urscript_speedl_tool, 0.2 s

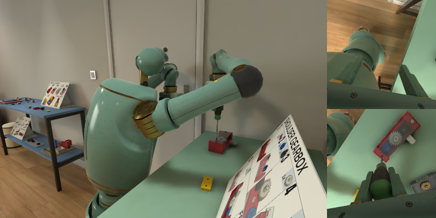R 242 182 805, 0 100 2, 94 -1 34, 29. L 32 245 941, 0 100 0, 83 0 -56, 75. Base. Camera 399, 0 22 98, 100 2 0

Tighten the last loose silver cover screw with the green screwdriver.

speedl(in_tool([0.001, 0.004, 0.000, -0.04, -0.02, 2.14]), a=5) # right
rq_move(208) # right
speedl(in_tool([0.000, 0.000, 0.000, 0.00, 0.00, 0.00]), a=5) # left
rq_move(81) # left
set_base([0.000, 0.000, 0.00])
